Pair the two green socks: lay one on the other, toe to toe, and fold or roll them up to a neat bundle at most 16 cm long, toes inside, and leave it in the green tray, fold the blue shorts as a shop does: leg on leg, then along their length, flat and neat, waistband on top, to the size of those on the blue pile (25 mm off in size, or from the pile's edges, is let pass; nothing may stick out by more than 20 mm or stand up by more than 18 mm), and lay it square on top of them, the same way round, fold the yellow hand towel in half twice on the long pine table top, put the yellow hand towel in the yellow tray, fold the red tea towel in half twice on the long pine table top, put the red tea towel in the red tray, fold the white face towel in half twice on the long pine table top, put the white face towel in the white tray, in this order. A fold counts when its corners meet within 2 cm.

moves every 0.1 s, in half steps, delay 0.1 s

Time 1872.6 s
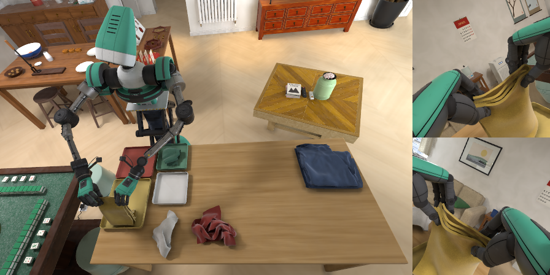C552 R348729342538582457525446420006t516530625i519552626m503551626r488546621l472549609e280690453 L373729342460581458528555579007t516467626i521444627m504446627r487452622l472451609e455688443

R499524539 L502524540496500500500
R500524540496500500500 L502524540e522534524
R499524539 L501524538496500501500e517530523
R499524537496500501500 L502526533496500500500e515532524
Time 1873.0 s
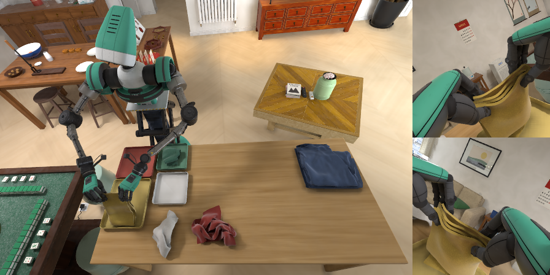C552 R349734350538580455525443421006t516530625i519552626m503551626r488546621l472549609e278699460 L373734350460580456528557578007t516467626i521444627m504446627r487452622l472451609e459696448

R497524533496500500500 L501526532496500500500e511534524
R499528532 L501528532
R499528530497500499500 L500526530498500501500
R499530530 L500530530498500501500
